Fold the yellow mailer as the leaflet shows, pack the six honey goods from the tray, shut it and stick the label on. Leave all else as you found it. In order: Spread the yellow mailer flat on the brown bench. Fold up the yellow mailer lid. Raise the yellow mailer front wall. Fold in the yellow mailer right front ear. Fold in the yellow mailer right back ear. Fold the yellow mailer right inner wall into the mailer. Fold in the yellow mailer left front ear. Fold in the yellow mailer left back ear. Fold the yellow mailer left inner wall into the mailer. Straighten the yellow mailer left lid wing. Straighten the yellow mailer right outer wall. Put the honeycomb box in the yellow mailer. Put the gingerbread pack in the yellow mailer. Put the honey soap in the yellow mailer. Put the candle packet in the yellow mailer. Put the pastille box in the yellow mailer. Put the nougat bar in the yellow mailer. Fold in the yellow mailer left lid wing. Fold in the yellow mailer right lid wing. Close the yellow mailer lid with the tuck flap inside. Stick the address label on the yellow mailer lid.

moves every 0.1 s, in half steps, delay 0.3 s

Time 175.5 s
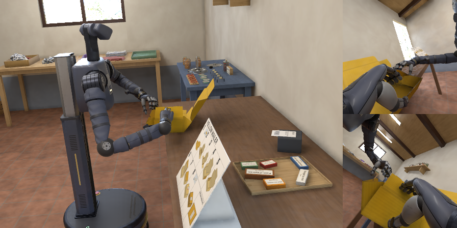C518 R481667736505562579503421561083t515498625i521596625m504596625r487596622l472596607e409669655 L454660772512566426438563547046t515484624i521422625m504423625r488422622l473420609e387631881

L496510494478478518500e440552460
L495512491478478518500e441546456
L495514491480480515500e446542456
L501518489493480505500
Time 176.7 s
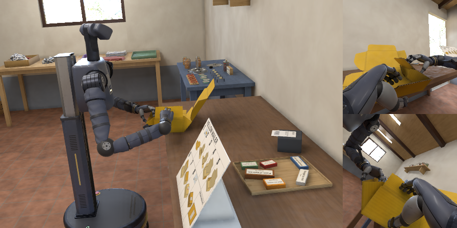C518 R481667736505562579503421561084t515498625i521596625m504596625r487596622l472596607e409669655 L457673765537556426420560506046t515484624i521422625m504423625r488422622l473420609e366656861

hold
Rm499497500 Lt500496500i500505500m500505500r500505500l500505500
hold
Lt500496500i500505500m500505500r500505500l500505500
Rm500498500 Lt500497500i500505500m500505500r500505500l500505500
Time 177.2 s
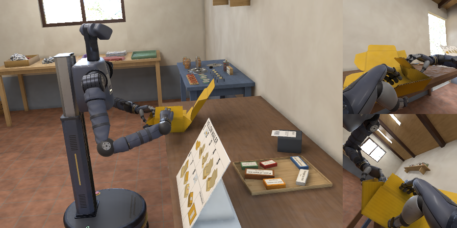C518 R481667736505562579503421561084t515498625i521596625m504596625r487596622l472596607e409669655 L457673765537556426420560506045t515483624i521423625m504423625r488423622l472421609e366656861

Lt500497500i500505500m500505500r500505500l500505500
Lt500497500i500505500m500505500r500505500l500505500
Lt500497500i500505500m500505500r500506500l500505500
Lt500497500i500505500m500505500r500506500l500505500
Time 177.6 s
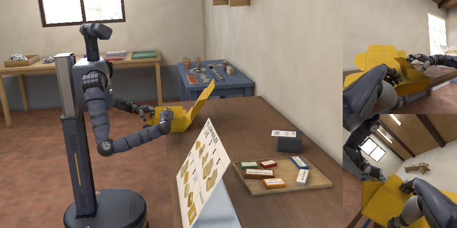C518 R481667736505562579503421561083t515498625i521596625m504596625r487596622l472596607e409669655 L457673765537556426420560506032t515478624i521431625m504431625r488431622l472429609e366656861

Lt500497500i500505500m500505500r500506500l500505500
Lt500496500i500505500m500505500r500506500l500505500
Li500505500m500505500r500506500l500505500
Lt500496500i500505500m500505500r500506500l500505500
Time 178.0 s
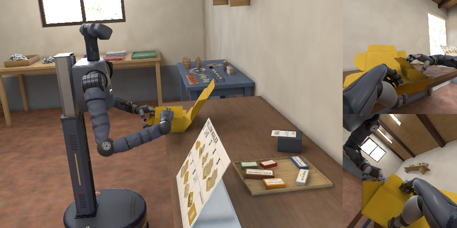C518 R481667736505562579503421561083t515498625i521596625m504596625r487596622l472596607e409669655 L457673765537556426420560506022t515475624i521437625m504437625r488438622l472435609e366656861

Lt500496500i500505500m500505500r500506500l500505500
Lt500496500i500505500m500505500r500506500l500506500
Rm501499500 Lt500496500i500506500m500505500r500505500l500506500
Lt500496500i500506500m500505500r500501499l501505500
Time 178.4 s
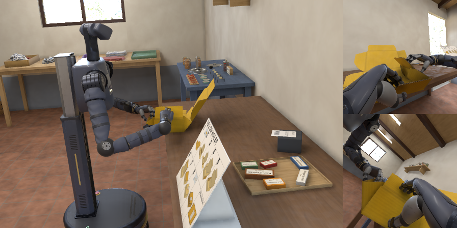C518 R481667736505562579503421561083t515498625i521596625m504596625r487596622l472596607e409669655 L457673765537556426420560506012t515470624i521443626m504443625r488445622l472441609e366656861

Lt500496501r500500499
Lt500495500
Lt500495500m500500499
Li500502499m500501499l500501500
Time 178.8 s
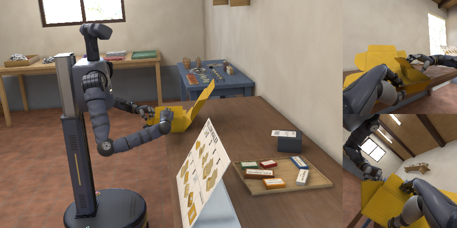C518 R481667736505562579503421561083t515498625i521596625m504596625r487596622l472596607e409669655 L457673765537556426420560507003t515466624i521448626m504448626r487447622l473447609e366656861

Lt501483494i499511496m500506497r500502499l500504500
Rm500498501 Lt504469485i498519491m501510495r501504499
Lt506459476i498525487m501513493r501505498l501503499
Ll501504498
hold
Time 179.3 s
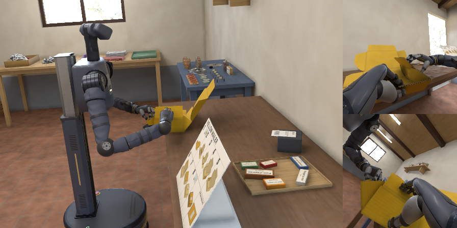C518 R481667736505562579503421561083t515498625i521596625m504596625r487596622l472596607e409669655 L457673765537556426420560507000t515463624i521450625m504449625r487448621l472449610e366656861

Li497524487l501503499
Rm499499500
hold
L503498499500500509500
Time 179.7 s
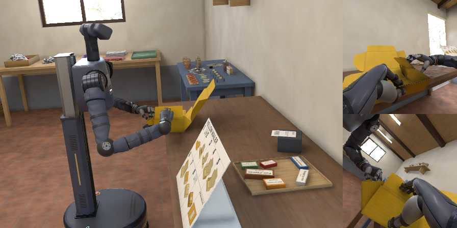C518 R481667736505562579503421561083t515498625i521596625m504596626r487596622l472596607e409669655 L457673765537556426421560507000t516462624i521451625m506450625r488449621l473450609e366656861

L510494498500500518500
L513492500501500525500
L513492500501500530500
L513492500503500530500e594454539
L513492500503500530500e590452530
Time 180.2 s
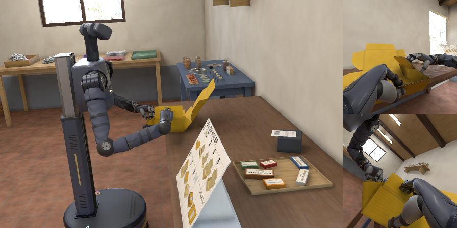C518 R481667736505562579503421561083t515498625i521596625m503596625r487596622l472596607e409669655 L458672765532559426416554507000t516462624i521451625m506450625r488449621l473450609e379651869

Rm501499500 L512492497502500528500e584450523
R499502502 L510496498500500522500l502502499e582446520
L508496497500500518500e583438516
R499502502m501499500 L509496500501500516500e583432512
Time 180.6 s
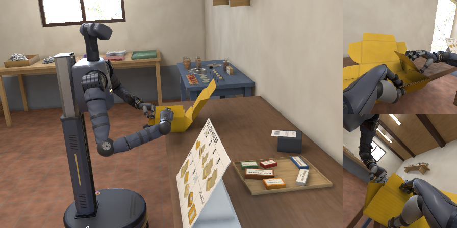C518 R481667736505562579503421561083t515498625i521596625m503596625r487596622l472596607e409669655 L460671765518566427406534508000t516462624i521451625m506450625r488449621l473450609e398641875

R499502502500502500500 L509496500501500516500e582426504
L509498500501500516500e583422498
R499502502 L508496497501500516500e583416489
L508498497500500518500e580410481
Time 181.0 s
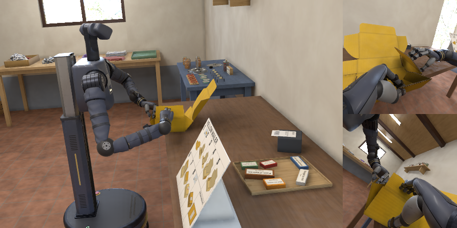C518 R481667736505561579504421561084t515498625i521596625m504596625r487596622l472596607e409669655 L462670765509569428403522509000t515463624i521452625m506450625r488449621l474450609e415627878

R499504502 L511498496501500521500t507459476i497522488m499511494l501502499e586396469
R499504502497502501500 L512498497502500523500e589384454
R499504502e497506505 L514498498503500526500e582380442
R499504502m501498501e497506505 L519500498502502528500i497520489e567384435
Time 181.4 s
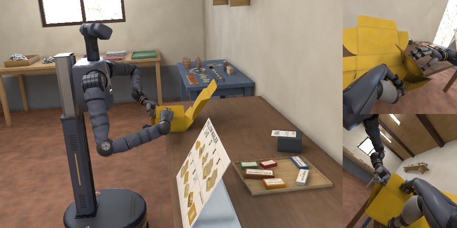C518 R481667736506561579504421561083t515498625i521596625m504596625r487596622l472596607e408669655 L463670765501570428401511508000t515463624i521452625m506450624r488448621l474450609e432607874

Ri500499500e499504502 L516502499501502525500e544414446
R501504503
Rm502497501 Lt508457476i497519490m497511494
L500502496499500506500
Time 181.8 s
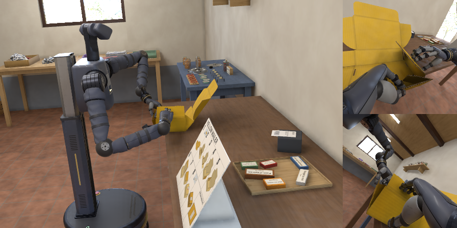C518 R481668736507562579505421561084t515498625i521597625m504597625r487596622l472596607e407670656 L466669765490570430401495509000t515464624i521453624m508450624r488448621l474449609e445585863

Ri499499500m501496500
Rm501496500 Lt510457476i497518491m500510495
Ri499500500
Ri501500500
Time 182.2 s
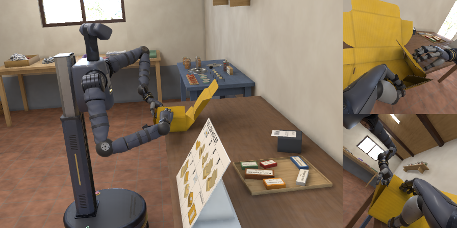C518 R481668736507561579505421561083t515498625i521596625m504597625r487596622l472596607e407670656 L466669765488570430401492508000t514464624i521454624m505449625r488447621l474448609e446584862

R500504504
R500508509
R499512511
R499512511i500501500 Lm499511495r501505498l500503499
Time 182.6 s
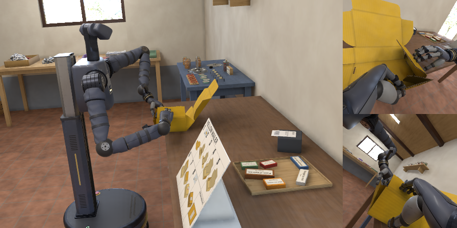C518 R481668736507561579505421561083t515498625i521596625m504596625r487596622l472596607e408670656 L466670765488570430401491508000t515464624i521454624m506450625r488447621l474448609e446584862

R499510506
R500508500
R500506496
R500504491
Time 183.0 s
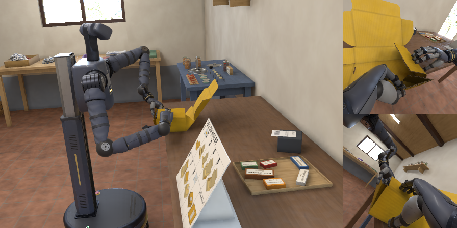C518 R481669737507561579505421561083t515498625i521596625m504596625r487596622l472596607e407671657 L466670765488570430401491508000t515464624i521454624m506450625r488447621l474448609e446584862

R501504489i499499501m500496501 Lt511457475i497517491
R499504488i499498501
R499504488m500495501
R501502489m500493501
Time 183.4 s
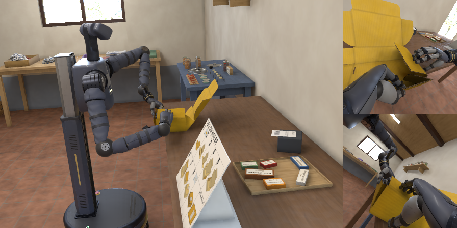C518 R481670736506561579505421561085t515498625i521598625m505598625r487596622l472596607e407670656 L466670765488570430401491508000t515464624i521453625m506450625r488448621l474449609e446584862

R502502492i500496500
Rm500492500
Li497520490r500505498l500503499
Rm499492500
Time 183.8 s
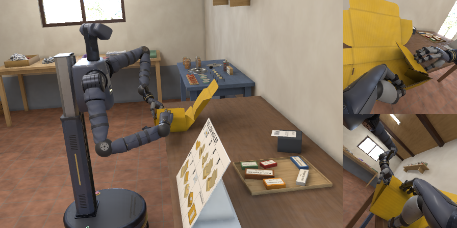C518 R480669734506561579505421561085t515498625i521597626m505598626r487596622l472596607e407670655 L466670765487570430401491508000t516463624i522452625m506449625r488448621l474449609e446584862

Ri500498500
hold
R501508503
R501512503m499492500
R502514501
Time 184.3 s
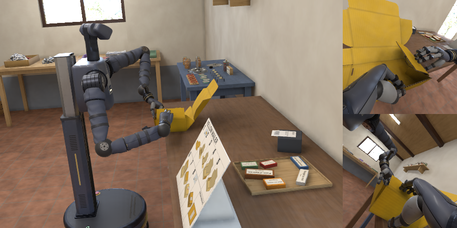C518 R480669733506561579505421561083t515498625i521595625m505597625r487596622l472596607e407670655 L466670764487570430401490508000t516463624i521452625m506449625r488448621l473450609e446584862

R502512496
R502508492497502501500i500498501m499491500
R501508489 L499498502
R500506491i500497501
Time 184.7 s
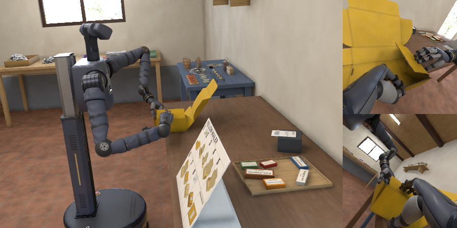C518 R480670733506561579504421561084t515498625i521596625m504597625r487596622l472596607e406670655 L466670764487570430401490508000t516463624i521452625m506450625r488448621l473450609e446585862

R502506492m500491500 L501500503500500504500
L506502501497502510500
L507502499497502512500
R501506498 L504502500
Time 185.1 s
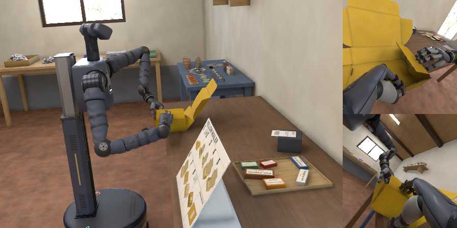C518 R480670731507561579505421561084t515498625i521596625m503596625r487596622l472596607e406669654 L466670765486570429401489509000t516463624i521452625m506450625r488449621l473450609e446584862

hold
hold
R502506501
hold
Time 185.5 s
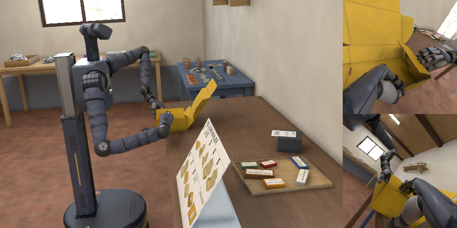C518 R480670731507561579505421561083t515498625i521596626m503596625r487596622l472596607e406669654 L467670765483568428402485510000t516463624i521452625m506450625r488449620l474451609e446584862

hold
R502502501488500501500m501492501
R501498498478500500500
R501496498469500500500
R500496500467500499500i499498500
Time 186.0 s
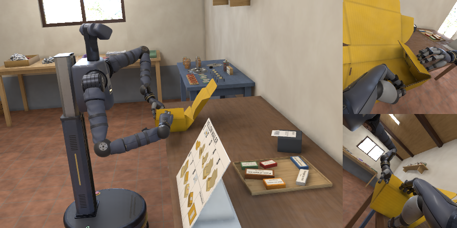C518 R480670731507563578505422562083t515498625i521596626m504595625r487596622l472596607e406669653 L467670765483568429402485510000t516463624i521452625m506450625r488449620l474451609e446584862

R500496500467500499500
R500496500468500502500
R501496503466500501500m501493501e534474481
R501496503466500501500i500499500e537476487
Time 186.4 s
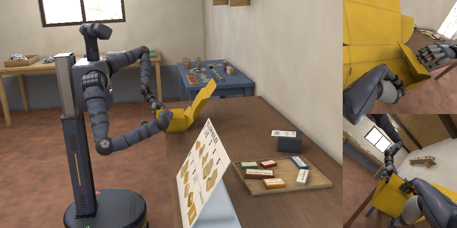C518 R480668730508577563504437577082t515498625i521595626m504595625r487596622l472596607e411663646 L467670765483568429402485510000t516463624i521452625m506450625r488449620l474451609e446584862

R501500503475500501500e529482490
Ri501500500m500494501
Ri500501500m500495501
hold
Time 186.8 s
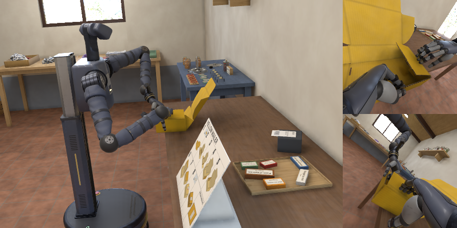C518 R481666729508588547505452588081t515498625i521594626m504594625r487596622l472596607e418658642 L467670765483568429402485510000t516463624i521452625m506450625r488449620l474451609e446584862

Ri500501500 Lt509461479i498517491l499501500
Ri500501500m500496501 Lt504481493i499508497m500505498r500502499l500501500
Lt500501500i500499500m500499500r500499500l500499500
Lt500502500i500499500m500498500r500498500l499498500
Rm500497501 Lt500502500i500497501m500497500r500497500l499497500
Lt501502499i500494501m500496500r500496500l500496500
Lt500507499i501483500m500489500r500490501l499487500
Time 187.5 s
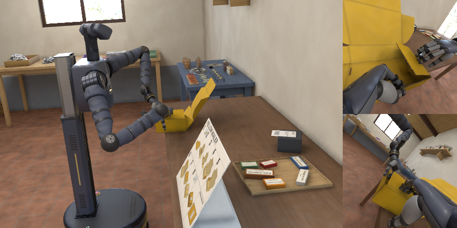C518 R481666729508588547505453588082t515498625i521596626m504595625r487596622l472596607e418658642 L467670765483568429402485510000t516466625i521452625m506449625r488449620l474450609e446584862

Lt500516499i500477499m500487499r500486501l498481500
Lt499522500i500475499m499478500r500477501l499477501
Lt500524501i500475500m499477501r500474500l499474500
Lt500514501i500482501m499482501l500482500
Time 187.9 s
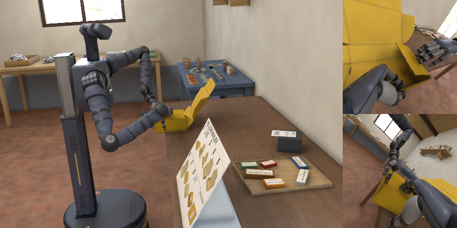C518 R481666729508588547505453588083t515498625i521596625m504595625r487596622l472596607e418658642 L467670765482568429402484510020t516474624i521439626m506439625r488438621l472438609e446584862

Lt500506500i500489500m499487500r500489500l502491499
Rm500497501 Ll502498500
Ll501499500
Ll500499500
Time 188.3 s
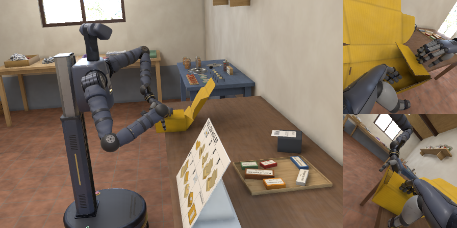C518 R481666729508588547505453588083t515498625i521596625m504596625r487596622l472596607e418658642 L467670765482568429402484510065t515495625i521414626m505417626r488414621l471413609e446584862

L501490503501508498500l500498499
L503478504501522498500
L504472506500530496500
Rm500496500 L504468506500532496500
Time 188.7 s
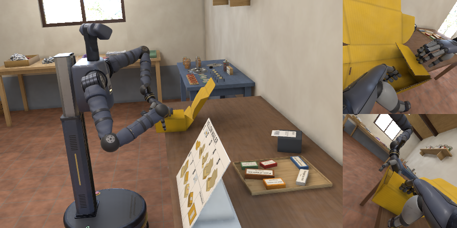C518 R481666729508588546505453588083t515498625i521596625m504596626r487596622l472596607e418658642 L467670765482568429402484510068t515495624i521411626m504412625r488412622l473411609e445583862

L505466507502532496500l499497499
L505466509501532498500
L506466510502530496500
L507464512503528493500e480490513
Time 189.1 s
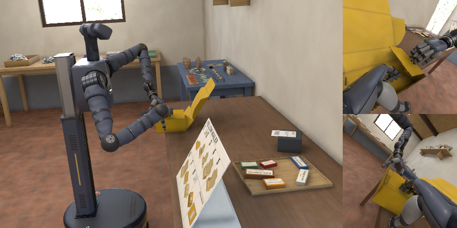C518 R481666729508588546505453588083t515498625i521596625m504596625r487596622l472596607e418658642 L467664766469569435406487531068t515495624i521411626m504412625r488412622l474413610e441577865

Rm499496501 L512462512511524487500e483480507
L517462515515518483500e486466497
Ri501500500 L524458514516516481500e487460494
L529458514517518479500e487466494
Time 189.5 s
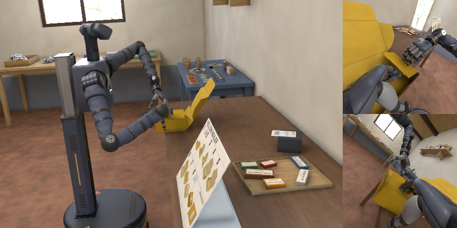C518 R481666729507588546505453588083t515498625i521596625m504596625r487596622l472596607e418658642 L468656769459572445414490551068t515495624i521411626m504412625r488412622l474412610e437574867

L536458513517518479500e490478497
L541458511517516479500e496492500
Rm500495501 L545456508517516479500e500500500
L544458506517516479500e506504496
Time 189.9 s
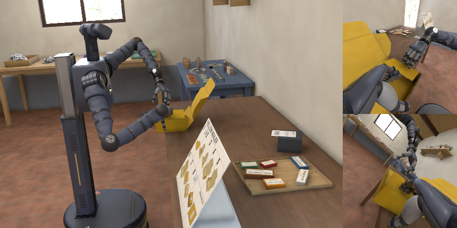C518 R480666729507588546505453588083t515498625i521596625m504596625r487596622l472596607e418658642 L473647772464584460421496561068t515495624i521411626m504412625r488412622l473412610e435567866

L547456500514508480500e508496493
L549452495511494483500e506486487
Ri499500500 L555448491508484484500e505470476
L563444489508480484500e507460468
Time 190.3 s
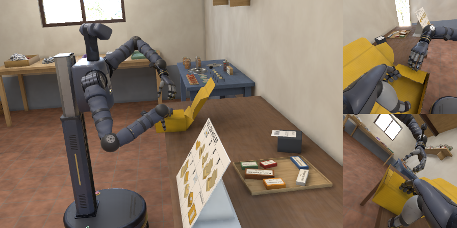C518 R481666729507588546505453588083t515498625i522596625m504596625r487596622l472596607e418658642 L484637774476594475428500569068t515495624i521411626m504412625r488412622l473412610e435567865

Rm500495501 L573442487509480482500e515464465
L579442483508480484500
L584446483508478484500
L586452484509478482500
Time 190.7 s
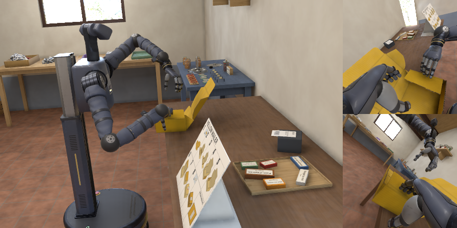C518 R480666729507588546505453588084t515498625i521596625m504596625r487596622l472596607e418658642 L498625772491597479420505559068t515495624i521411626m504412625r488412622l473412610e437560859

L587464485509480482500
L587476486508480484500e531490446
L593490487506482487500
L602498487506486492500
